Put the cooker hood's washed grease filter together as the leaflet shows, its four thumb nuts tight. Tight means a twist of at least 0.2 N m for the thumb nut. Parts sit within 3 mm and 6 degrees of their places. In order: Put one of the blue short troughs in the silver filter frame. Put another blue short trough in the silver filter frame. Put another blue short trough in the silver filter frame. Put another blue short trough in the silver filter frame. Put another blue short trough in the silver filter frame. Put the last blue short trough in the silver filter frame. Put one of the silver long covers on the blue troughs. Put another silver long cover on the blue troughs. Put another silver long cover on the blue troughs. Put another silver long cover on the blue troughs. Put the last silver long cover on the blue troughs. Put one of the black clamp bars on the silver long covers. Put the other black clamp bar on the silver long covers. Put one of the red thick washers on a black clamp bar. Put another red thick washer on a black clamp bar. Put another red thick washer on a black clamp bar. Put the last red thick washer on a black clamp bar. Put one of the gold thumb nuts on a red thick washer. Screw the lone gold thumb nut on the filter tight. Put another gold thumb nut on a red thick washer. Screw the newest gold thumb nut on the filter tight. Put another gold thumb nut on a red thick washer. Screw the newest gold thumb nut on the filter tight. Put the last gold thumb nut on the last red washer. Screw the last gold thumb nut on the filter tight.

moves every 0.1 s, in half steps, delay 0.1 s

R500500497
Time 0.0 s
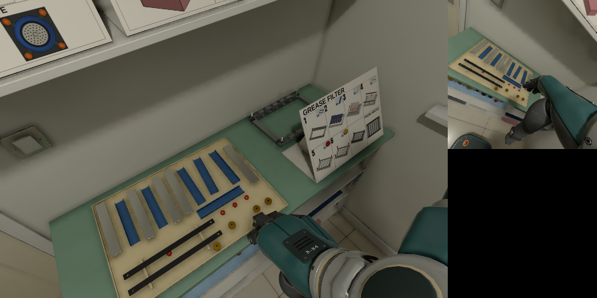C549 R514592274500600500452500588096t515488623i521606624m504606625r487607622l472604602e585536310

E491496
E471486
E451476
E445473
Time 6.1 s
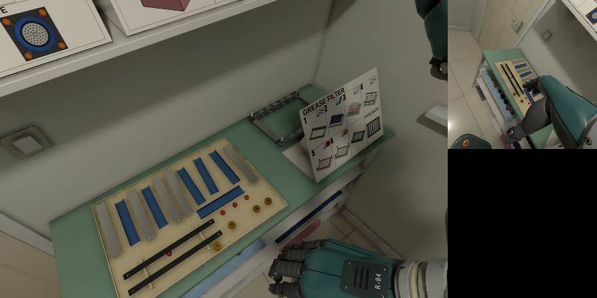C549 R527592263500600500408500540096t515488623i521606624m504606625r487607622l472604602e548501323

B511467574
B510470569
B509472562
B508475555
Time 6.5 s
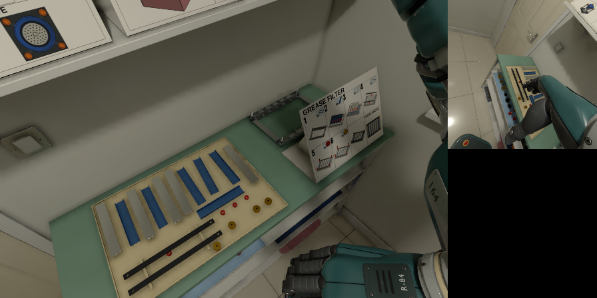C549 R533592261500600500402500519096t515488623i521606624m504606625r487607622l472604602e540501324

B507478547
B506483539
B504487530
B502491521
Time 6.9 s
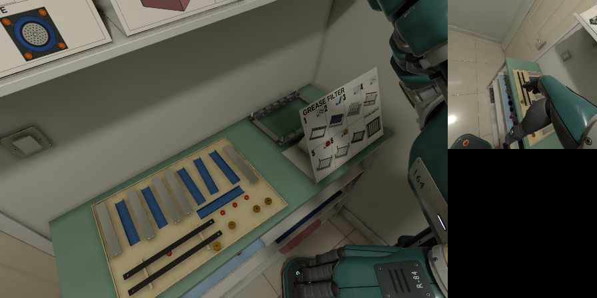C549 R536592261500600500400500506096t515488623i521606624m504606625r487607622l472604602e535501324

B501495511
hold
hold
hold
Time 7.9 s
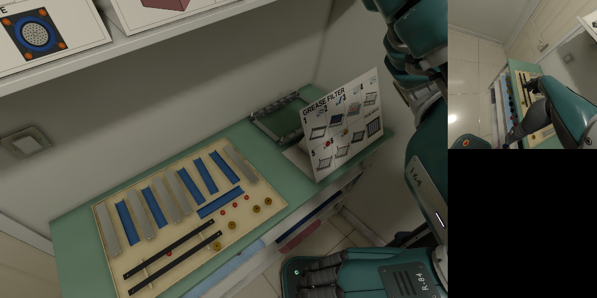C549 R537592261500600500400500503096t515488623i521606624m504606625r487607622l472604602e533501324

Rm502500500r502437471l505448498
Ri502500500r502447450l507438471
Rr502474451l505459452
Rr501495473l502486462
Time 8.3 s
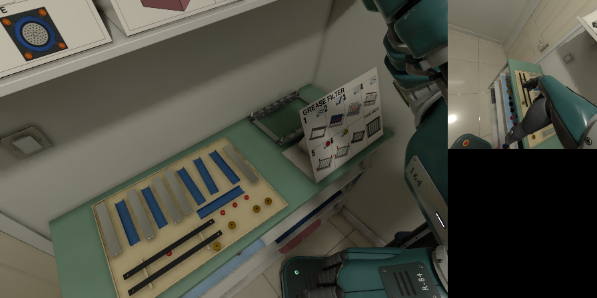C549 R537592261500600500400500503096t515488623i523605624m506606625r489545594l477552600e533501324

Rl500500482
hold
Rr500500498l501500498
R496496496496504498500l501501499
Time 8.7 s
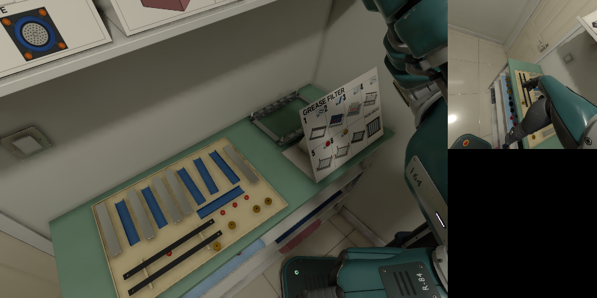C549 R537592261500600500400500503096t515488623i524605624m506606625r490540567l478539561e533501324

R484492492492510496500e482512516
R470486489486518492500e469522527
R454482489482526488500e459532539
R436480491476536484500e453542549
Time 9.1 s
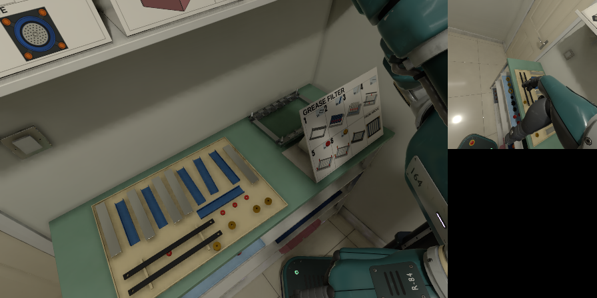C549 R534591259503600494401504510096t515488623i524605624m506606625r490540566l479539560e530503327

R418484498474544481500e447554559
R400492510474552479500e443566567
R385506526474560477500e443580575
R373524549475566474500e448592583
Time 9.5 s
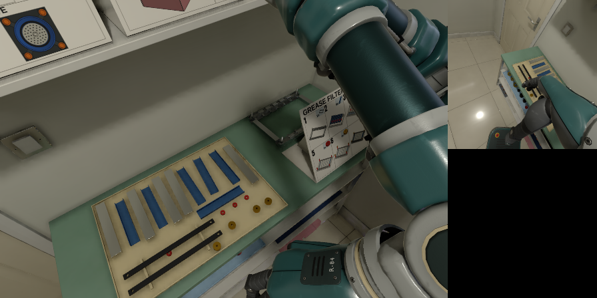C549 R516587258512596474410522538096t515488623i524605624m506606625r490540566l479539560e519515339

R365546573479572470500e456602587
R366574599485576468500e468612589
R372602625491580468500e480618590
R381628658497586470500e494620594
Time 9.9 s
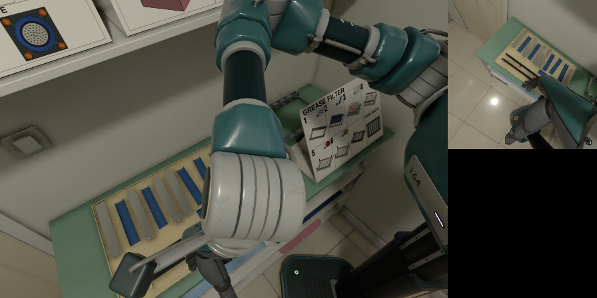C549 R488597272512587453447546571096t515488623i524605624m506606625r490540566l479539560e510536358

R394652698507594474500e510618596
R419674738520598476500
R459680761530594477500e540604591
R503668762536586477500e548596581
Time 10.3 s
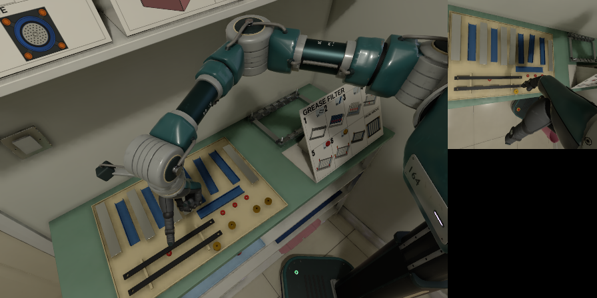C549 R464629314498588453514547587096t515488623i524605624m506606625r490540566l479539560e512560378

R541648747540576479500e551580569
R565622723540566481500e549560557
R578598688536554483500e545550547
R573568651530542485500e539536535
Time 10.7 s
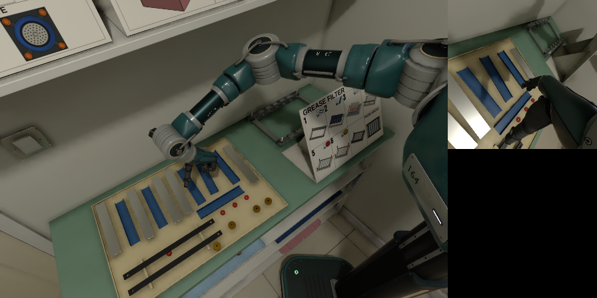C549 R471662368494598481567518572096t515488623i524605624m506606625r490540566l479539560e523577394

R560544609524528490500e528524523
R541524565516516494500e516516512
R521508528508508498500
R504500504
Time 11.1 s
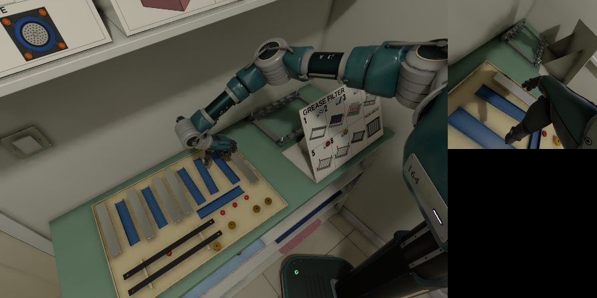C549 R484673395500600498583501556096t515488623i524605624m506606625r490540566l479539560e530583401

hold
hold
hold
hold
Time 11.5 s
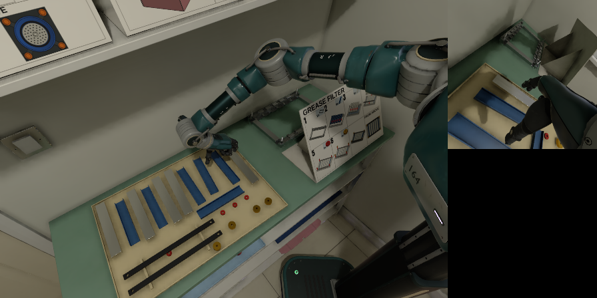C549 R484673395500600500583500555096t515488623i524605624m506606625r490540566l479539560e530583401

R504498496
R504496496
R504496496
hold
hold
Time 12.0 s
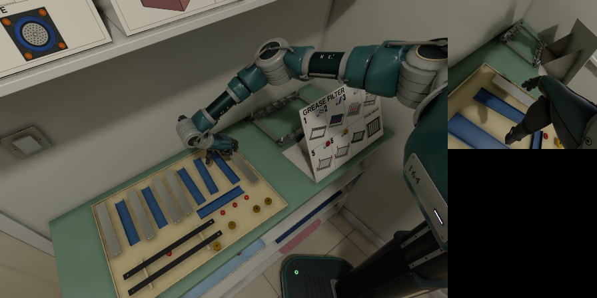C549 R484673395500600500583500555096t515488623i524605624m506606625r490540566l479539560e530583401

R502506498t500501500i500497501m500499500
R504514500t500506501i500490501m500493500
R504524500t500511501i500486501m500488500
R504530500t500515501i500488500m500488500
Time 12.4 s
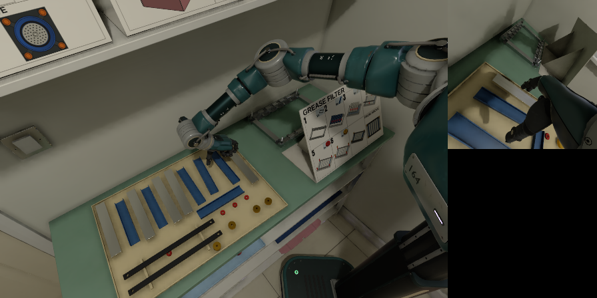C549 R485675395500600499583500555093t515492624i524598626m506602625r490540566l479539560e530584401

R504534500t500513500i500490500m500488500
R504534500502498500500t500512500i500489500m500488500
R506534502t500513500i500489500m500488500
R504532502t500506500i500496500m500490500
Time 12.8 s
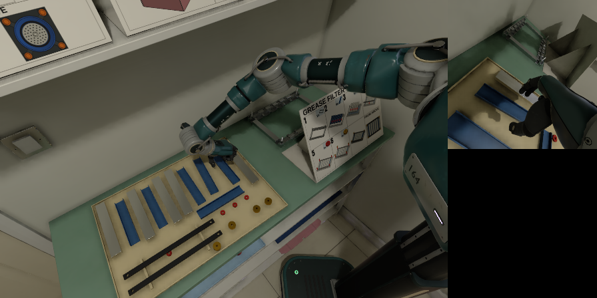C549 R485683396500600500583500556061t515508624i524583626m506586625r490540566l479539560e529588398

R504524500t500504500i500496500m501495500
R504514498t500499500i500499500m501500500
Rt500509499i499493499m500496499r500501499l500500499
R502500498t500501500i500499500m500498500r500501500l500499500
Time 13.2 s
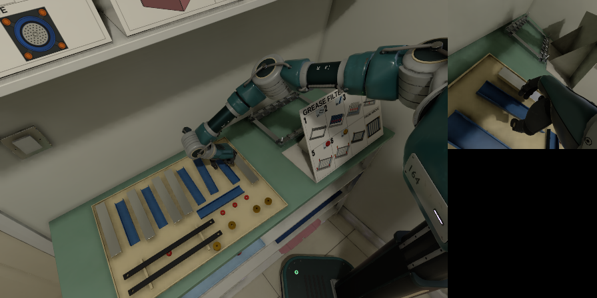C549 R485688396500600500583500556051t515513624i524578626m507580625r490540566l479539560e529591395

Rt500506500i500497500m500496500
Rt500498500i500502500m500501500r500500501l500500501
Rm500501500
Ri500502500
hold
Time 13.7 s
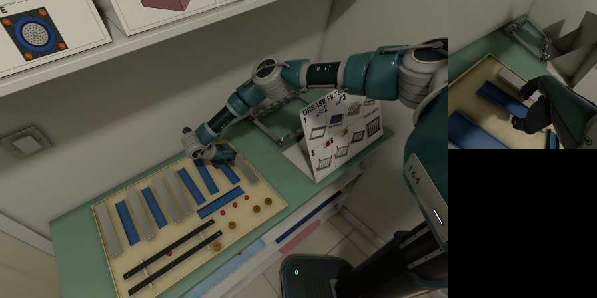C549 R485688396500600500583500556045t515517624i523577625m506577625r490540566l479539560e529591395

R502502498
R504504498
R504504498500502500500
R504504500
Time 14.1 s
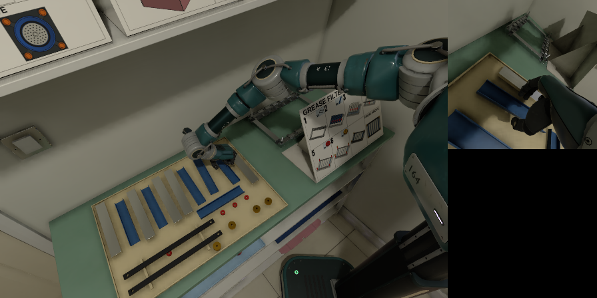C549 R485688396500600500583500556046t515516624i524578625m506578625r490540566l479539560e528592395

R504504498
R504504498
R502504498
R502504498
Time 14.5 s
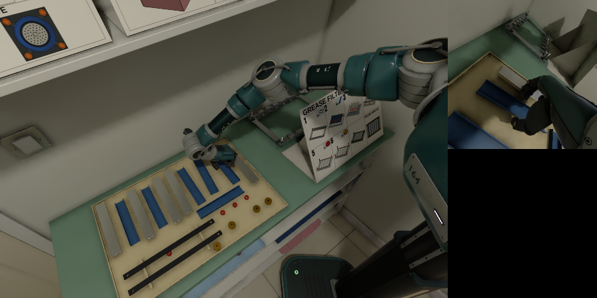C549 R486690396500600500583500555046t515516624i524578625m506578625r490540566l479539560e529592395

R502504498
R504504498
R504504498
R502504498
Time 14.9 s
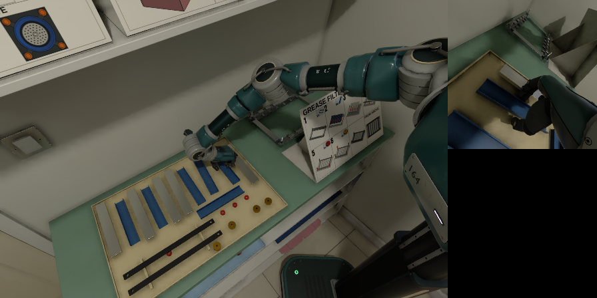C549 R486691396500600500583500555046t515516624i524578625m506578625r490540566l479539560e528593394

R502504500
R502504498
R502498498
hold
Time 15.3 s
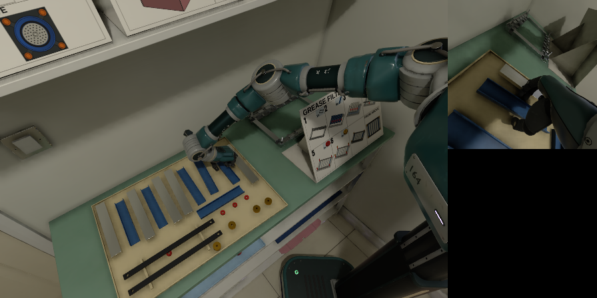C549 R486691396500600500583499555047t515516624i524578625m506578625r490540566l479539560e528594393

hold
hold
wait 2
R504498498t500506500i500494500m500495500
R504496496t500511500i500489500m500489500
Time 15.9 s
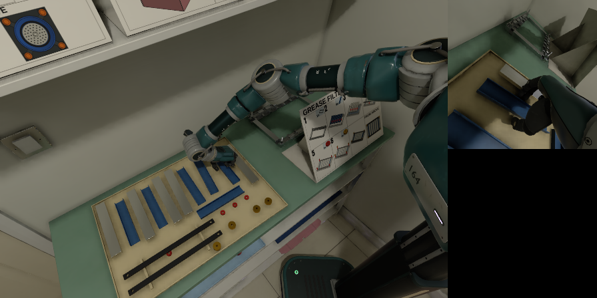C549 R486691396500600500583500555046t515516624i524578625m506578625r490540566l479539560e528594393

Rt500512500i500488500m500488500
Rt500503500i500499500m500499500r500500499l500500499
Rt500506499i500499499m500500499r500500497l500500498
Rt501511497i499497498m500498498l501500497
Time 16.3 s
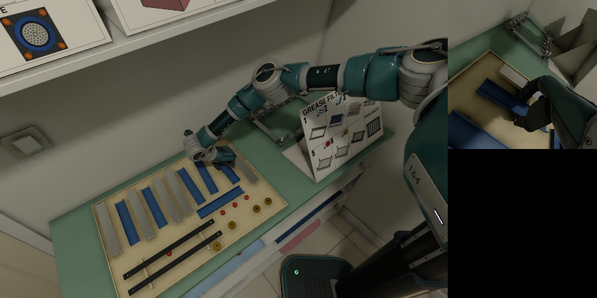C549 R486691396500600500583500555032t515523624i524570626m507570626r490540566l478539560e528593394

Rt501510498i499495499r500500497
Rt501510498i499493499m499494498r500500497l501501497
Rt501509498r500500497
Rr500500497l500500498
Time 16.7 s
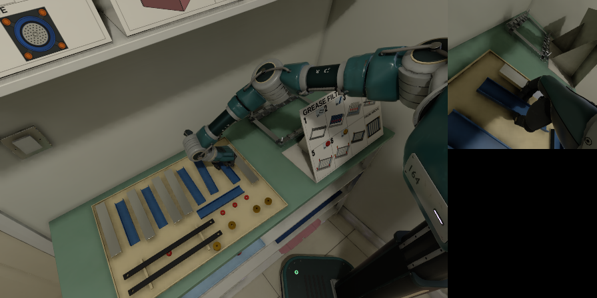C549 R486691396500600500583500555030t515525624i523570625m506570625r490540562l479540556e528593394

Rm500495499r500500497l500500498
hold
Rr500501497l500501498
R502492498498500502500
R502486498
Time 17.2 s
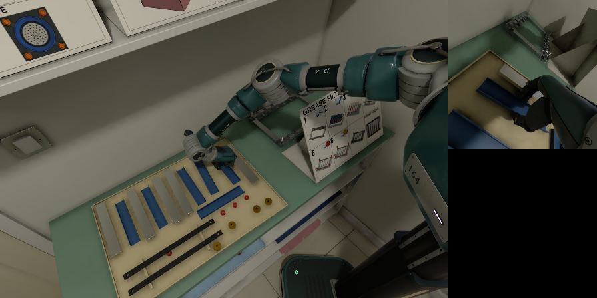C549 R486691396500600500583500555030t515525624i523569625m506570625r490540558l479540553e528593394

R502478500500498500500r500501499l500501498
R502472502
R504468506
R506470506r499501499
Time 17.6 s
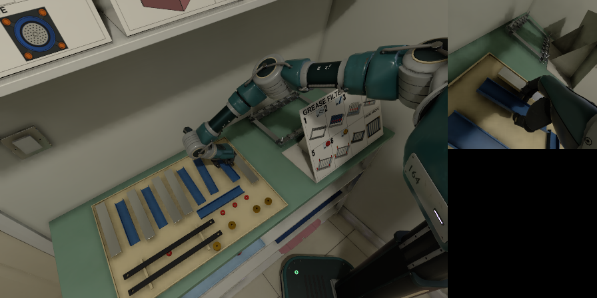C549 R486687396500600500583500556030t515525624i523569625m506570625r490542557l478541551e529591396

R506470504
R506470504
R506476504
R504484502
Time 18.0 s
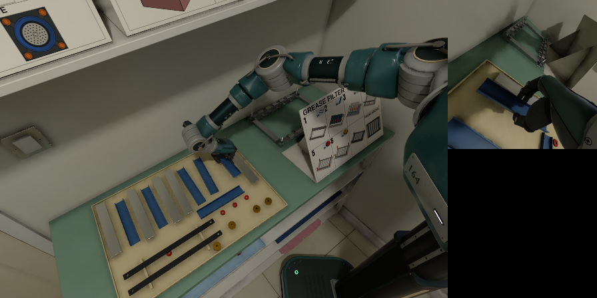C549 R486681398500600500583500556030t515525624i523569625m506570625r490542556l478542551e531587400

hold
hold
hold
R510498510
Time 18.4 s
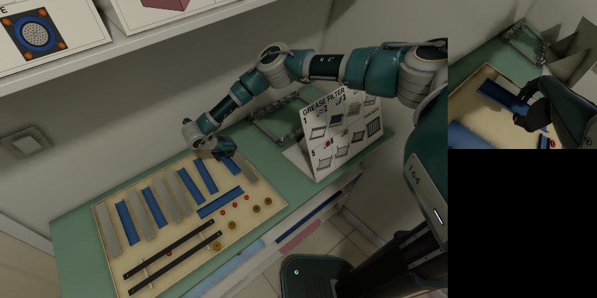C549 R487679398500600500583500556030t515525624i523569625m506570625r490542556l478542551e531586401

R520494524
R535490543
R541488555
R547488561
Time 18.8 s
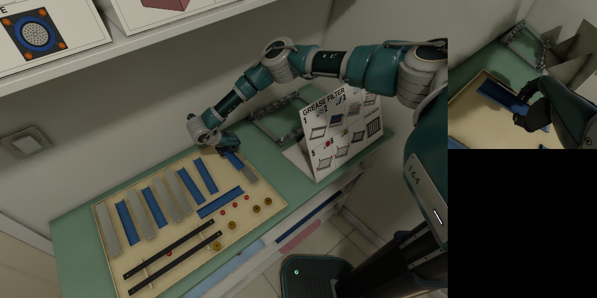C549 R491678405500600500583500556030t515525624i523569625m506570625r490542556l478542551e535584405

R549486561
R549486559
R549488557
R553490555
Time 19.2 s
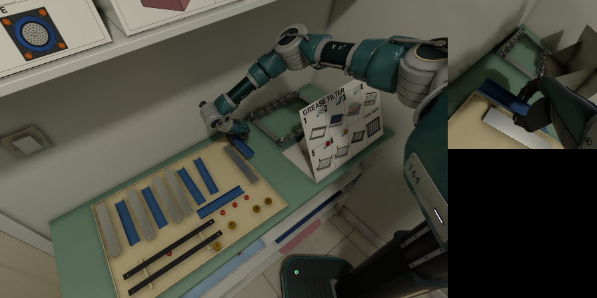C549 R501676419500600499583500556030t515525624i523569625m506570625r490542556l478542551e545580414

R557490555
R559492553502500500500t500510498r500501500
R559496551
R561498549
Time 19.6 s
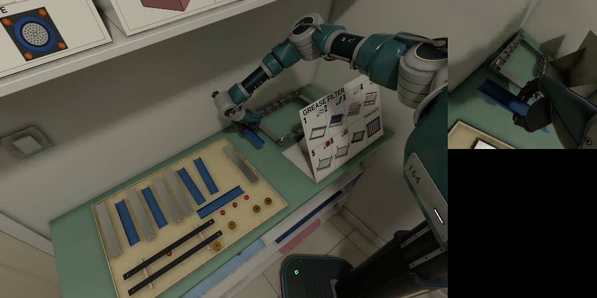C549 R513675430500600500583500556030t515525624i523569625m506570625r490543556l478542551e556577421

R563498547
R563498545
R561500543
R547500533
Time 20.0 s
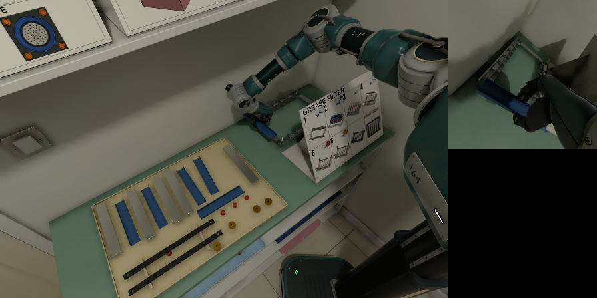C549 R526675441500600500583500556030t515525624i523569625m506570625r490543556l478542551e567574425

R530498519
R514496508
hold
hold
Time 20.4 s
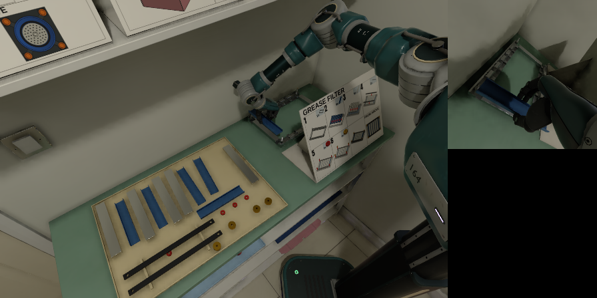C549 R532675445500600500583500556030t515525624i523569625m506570625r490543556l478542551e572572427

R512500506
R526500515
R543502525
R553504533
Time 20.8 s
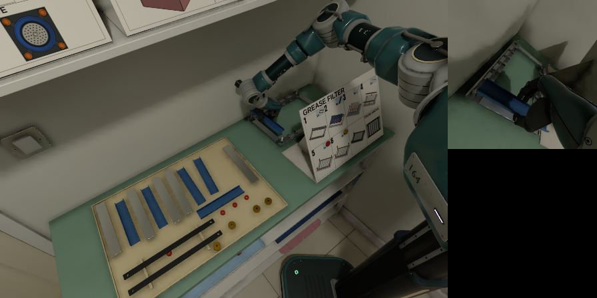C549 R535675447500600500583500556030t515525624i523569625m506570625r490543556l478542551e574571427

R559506537
R561504537
R559504537
R557504539
